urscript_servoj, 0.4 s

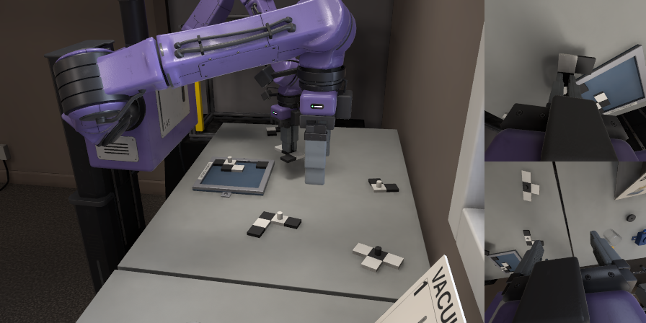R joints 138 53 54 81 73 123 159, 527 -369 1117, 0 0 -100, 0 -100 0, 94. L joints 152 11 26 122 -21 -48 14, 407 129 924, 0 0 -100, -70 -71 0, 12. Torso joints 714. Base. Camera 577 -1015 1423, -24 87 -43, 97 24 -4
servoj([2.4078, 0.9318, 0.9486, 1.4222, 1.2703, 2.1479, 2.7707]) # right
rq_move(0) # right
servoj([2.6444, 0.1945, 0.4606, 2.1263, -0.3635, -0.8332, 0.2358]) # left
rq_move(224) # left
set_torso([0.714])
set_base([0.000, 0.000, 0.0000])

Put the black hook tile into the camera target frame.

servoj([2.6329, 0.2154, 0.5903, 2.2053, -0.4733, -0.8460, 0.0918]) # left
rq_move(255) # left
set_base([0.000, 0.000, -0.0003])
